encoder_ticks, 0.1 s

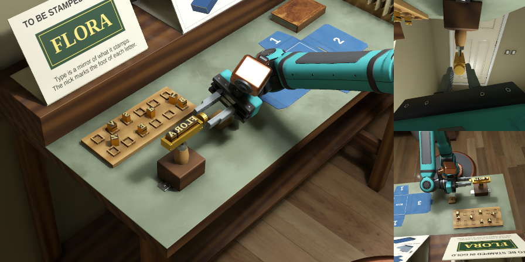R joints 24 -4 126 88 94 -138, 586 5 126, 34 94 0, -90 33 -27, 29. Base. Camera 218 947 1059, 27 -67 -69, -91 -41 3
2327,1999,3479,3044,3118,482,29,0,0,2048

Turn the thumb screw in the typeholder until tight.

2326,1999,3479,3044,3117,186,29,0,0,2048
